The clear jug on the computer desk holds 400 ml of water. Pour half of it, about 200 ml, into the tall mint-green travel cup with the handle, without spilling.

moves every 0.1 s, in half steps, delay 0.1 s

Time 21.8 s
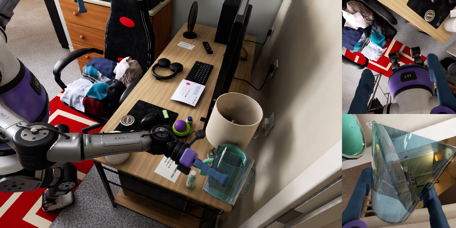C547 R547631310584505446477414455095e423614322 L416582464500600500542500409100e358563506

R499496502492500503500
R499496502495500502500
R499494502497500503500
R499494502495500502500
hold
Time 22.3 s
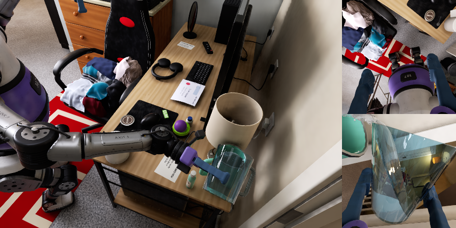C547 R547631310584505446479411459095e423614322 L416582464500600500542500409100e358563506

R500496500496500500500
R500496500495500502500
R499496502495500502500
R499496502495500502500
R500496500497500503500
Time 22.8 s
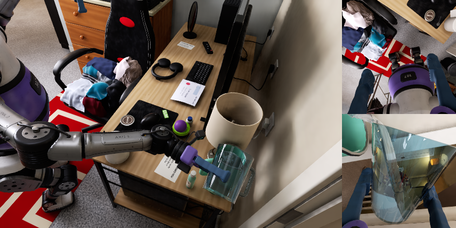C547 R547631310584504446481409463095e424614322 L416582464500600500542500409100e358563506

R500496500497500503500
R498494499495500502500
R497494501495500502500
R499496502495500502500
hold
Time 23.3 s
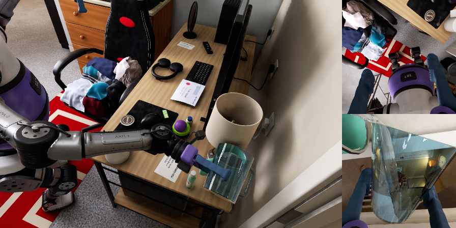C547 R547630310584504446483407468095e424614323 L416582464500600500542500409100e358563506

R500496500496500500500
R500496500495500502500
R499496502495500502500
R499496502
hold
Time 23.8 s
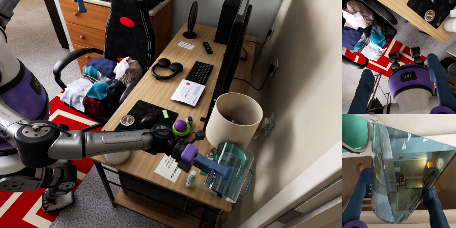C547 R547630310584503445485405472095e424613323 L416582464500600500542500409100e358563506

R500496500500500500500
hold
R498500499503500499500
R498504499509500495500
R499506497518500490500
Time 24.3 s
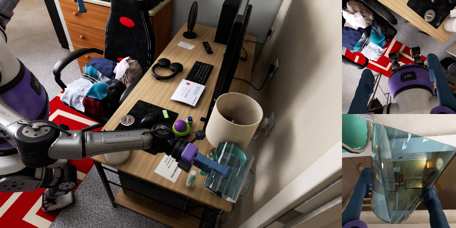C547 R547630310584504445484406470095e424614323 L416582464500600500542500409100e358563506

R499506497526500486500
R497502497530500483500
R496498498530500483500
R497496497532500484500
R496492494532500484500
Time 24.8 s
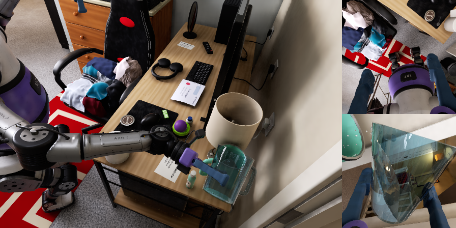C547 R546631310584506447472420447095e423615321 L416582464500600500542500409100e358563506

R496488494530500483500
R496488498530500483500
R499490502526500486500
R500490500523500489500
R500492500518500490500
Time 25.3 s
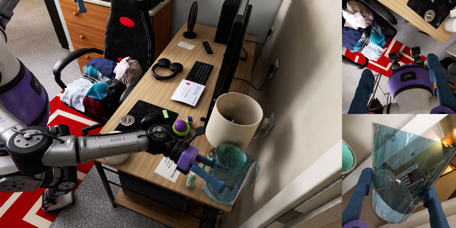C547 R546629309586509449462443427095e421615319 L416582464500600500542500409100e358563506

R500494500510500493500
R499496502503500497500
hold
hold
R500498500
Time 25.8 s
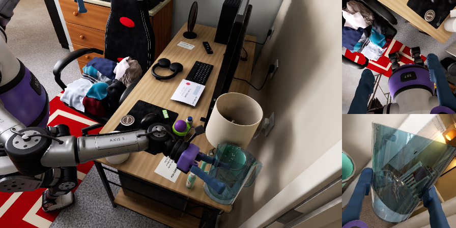C547 R546628309586509450460450423095e421615318 L416582464500600500542500409100e358563506

hold
hold
hold
hold
hold
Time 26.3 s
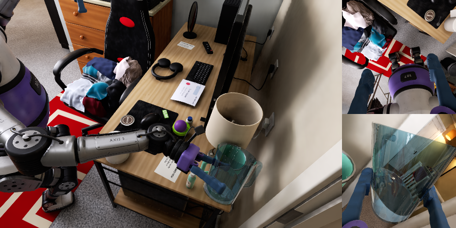C547 R546628309586509450460450423095e421615318 L416582464500600500542500409100e358563506

hold
hold
hold
hold
hold
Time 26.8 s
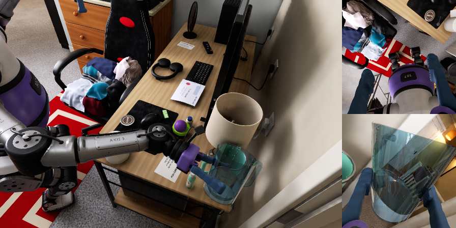C547 R546628309586509450460450423095e421615318 L416582464500600500542500409100e358563506

hold
R500494500503500497500
R498490499506500496500
R496486498509500495500
R493482501514498493500
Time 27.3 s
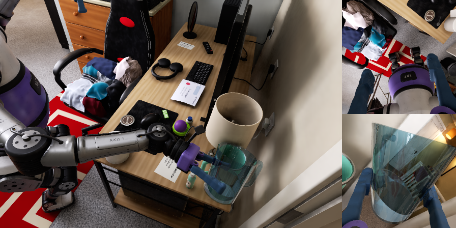C547 R546627309586509450459453422095e421615318 L416582464500600500542500409100e358563506

R486478511518496490500
R477476520520494490500
R464478536520492490500
R452482551519490491500e465494462
R444486564517486492500e463492461
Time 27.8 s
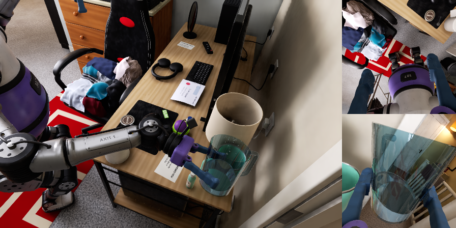C547 R539622315589511457461471413095e414614309 L416582464500600500542500409100e358563506

R435492574516484494500
R433496579513482495500
R435498584511482496500
R438504586508484497500
R439508589508482497500
